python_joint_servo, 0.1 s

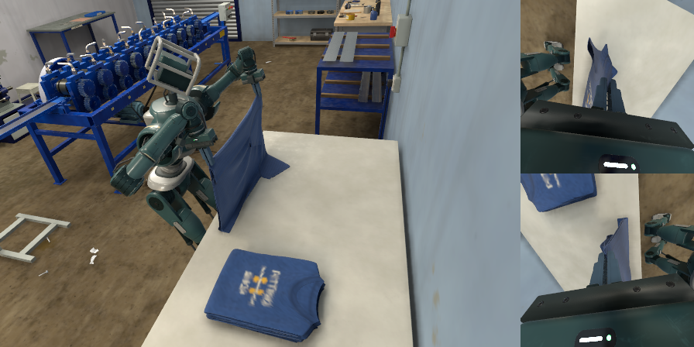R joints 126 75 -80 124 -67 112 -36, 321 -311 1152, 24 0 -97, -97 0 -24, 4. L joints 121 74 -76 123 112 -113 -36, 326 313 1151, 24 1 -97, 97 0 24, 4. Torso joints 361. Base. Camera 823 -1233 1817, -26 77 -58, 96 27 -7
right.servo_j([2.200, 1.312, -1.402, 2.170, -1.165, 1.948, -0.622])
right.gripper.move(0.004)
left.servo_j([2.118, 1.298, -1.327, 2.153, 1.954, -1.973, -0.627])
left.gripper.move(0.004)
torso.move(0.361)
base.move(0.000, 0.000, 0.000)

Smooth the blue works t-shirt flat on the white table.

right.servo_j([2.155, 1.331, -1.424, 2.199, -1.150, 1.945, -0.612])
right.gripper.move(0.001)
left.servo_j([2.071, 1.328, -1.347, 2.188, 1.968, -1.957, -0.621])
left.gripper.move(0.000)
